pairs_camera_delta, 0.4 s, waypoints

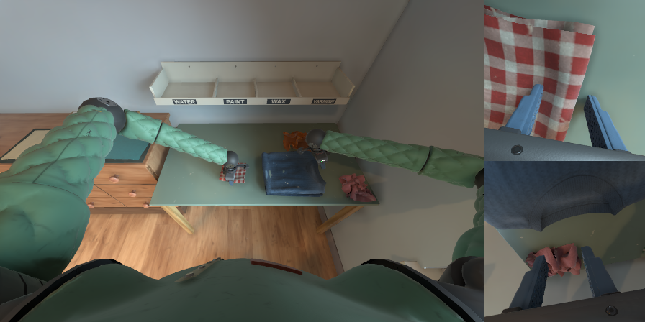R 429 12 866, 47 54 70, 0 -79 61, 41. L -58 114 977, 1 58 81, -14 81 -57, 50. Base. Head 0 52. Camera 1621, 0 -61 -79

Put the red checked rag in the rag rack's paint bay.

R: position x=+0 y=+0 z=+0 rotation rx=+0.0 ry=+0.0 rz=+0.2 | L: position x=+0 y=+0 z=+3 rotation rx=-0.3 ry=-0.3 rz=-0.7 grip=-7 | base forward=+0 left=+0 turn_left=+0.0
